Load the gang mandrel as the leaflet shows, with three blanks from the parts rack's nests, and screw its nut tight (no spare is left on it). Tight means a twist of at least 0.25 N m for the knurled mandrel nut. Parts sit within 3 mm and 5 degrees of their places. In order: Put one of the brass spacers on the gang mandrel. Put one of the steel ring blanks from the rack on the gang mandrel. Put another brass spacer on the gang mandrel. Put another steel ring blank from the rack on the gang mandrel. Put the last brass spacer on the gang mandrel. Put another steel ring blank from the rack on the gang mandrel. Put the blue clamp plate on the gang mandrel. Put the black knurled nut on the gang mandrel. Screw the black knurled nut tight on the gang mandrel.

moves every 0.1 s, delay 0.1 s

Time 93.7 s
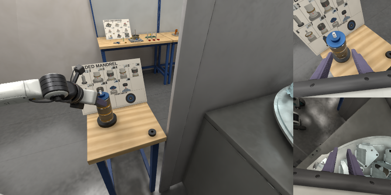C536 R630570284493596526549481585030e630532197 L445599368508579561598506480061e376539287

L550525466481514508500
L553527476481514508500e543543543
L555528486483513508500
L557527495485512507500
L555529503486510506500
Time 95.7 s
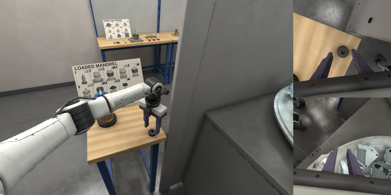C536 R630570284493596526549481585030e630532197 L505639367497600501575503434061e449567319

L501515499
L501508500
hold
hold
L499501500500500500468
hold
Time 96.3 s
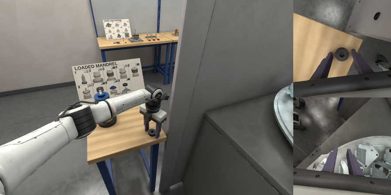C536 R630570284493596526549481585030e630532197 L505643367497600502575503434061e450569318

hold
hold
hold
hold
L500498501
L500490501
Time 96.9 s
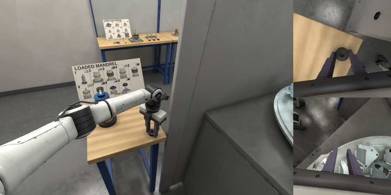C536 R630570284493596526549481585030e630532197 L505643367497600501575503434041e450569318

L499478502500498500500
L493467503500490500500
L486462504499482500500
L481463506499477500500
L480466507500474500500
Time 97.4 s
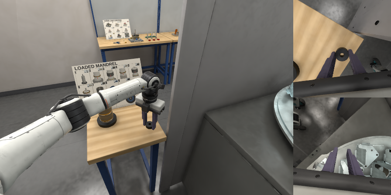C536 R630570284493596526549481585030e630532197 L499626369497600501589503455041e443563321

L479468508500474500500
L479470508499474500500
L479470508499473500500
L478470508500474500500
L478470509500474500500
